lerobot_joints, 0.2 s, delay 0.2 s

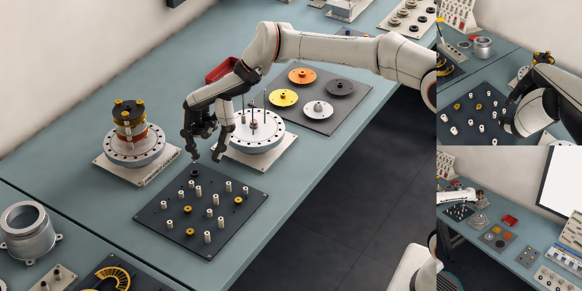R joints 12 8 98 26 67 -56, 632 60 103, -13 41 -90, 96 28 -1, 12, tips 21 42 177, 22 90 178, 9 62 106, -14 57 94, -30 55 84. Torso joints 335. Base. Camera 3 968 1079, 41 -63 -66, -86 -51 -5
{"j1.pos": 11.8, "j2.pos": 7.8, "j3.pos": 97.8, "j4.pos": 25.6, "j5.pos": 66.8, "j6.pos": -56.4, "grip.pos": 9, "thumb_x.pos": 21.3, "thumb_y.pos": 42.5, "thumb_z.pos": 176.6, "index_x.pos": 21.9, "index_y.pos": 90.0, "index_z.pos": 178.0, "middle_x.pos": 8.9, "middle_y.pos": 61.6, "middle_z.pos": 105.5, "ring_x.pos": -14.0, "ring_y.pos": 57.3, "ring_z.pos": 94.0, "little_x.pos": -30.0, "little_y.pos": 55.2, "little_z.pos": 84.5, "t1.pos": 334.6, "forward.pos": 0.0, "left.pos": 0.0, "turn_left.pos": 0.0}

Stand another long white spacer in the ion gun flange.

{"j1.pos": 7.3, "j2.pos": 5.1, "j3.pos": 108.3, "j4.pos": 33.4, "j5.pos": 50.5, "j6.pos": -50.2, "grip.pos": 9, "thumb_x.pos": 21.8, "thumb_y.pos": 43.0, "thumb_z.pos": 176.8, "index_x.pos": 21.6, "index_y.pos": 90.1, "index_z.pos": 177.9, "middle_x.pos": 8.8, "middle_y.pos": 61.5, "middle_z.pos": 105.6, "ring_x.pos": -14.1, "ring_y.pos": 57.4, "ring_z.pos": 93.3, "little_x.pos": -30.2, "little_y.pos": 55.3, "little_z.pos": 83.9, "t1.pos": 334.7, "forward.pos": 0.1, "left.pos": 0.1, "turn_left.pos": 0.0}
